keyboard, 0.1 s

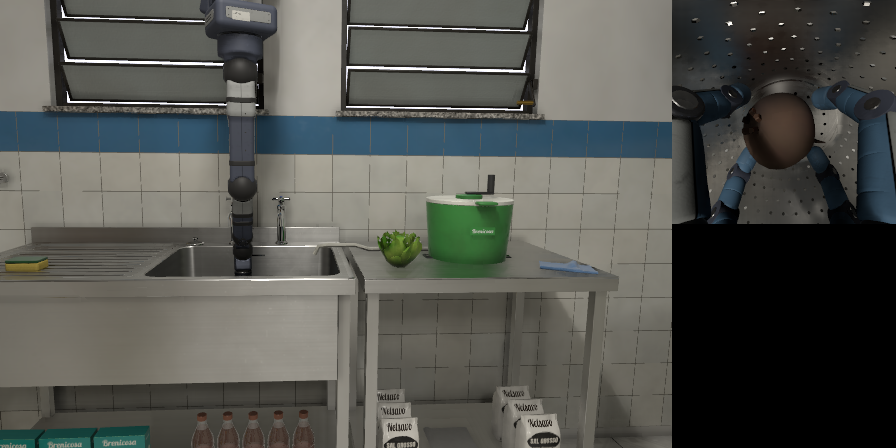R -319 562 1637, 0 100 0, -37 0 93, 77, tips 0 -49 146, 43 0 146, 1 44 146, -45 -2 146. Base. Camera 1229, 0 13 99, 100 -1 0

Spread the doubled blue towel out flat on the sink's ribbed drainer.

> z11 index -1 0 0 middle 0 -2 0 ring 1 1 0
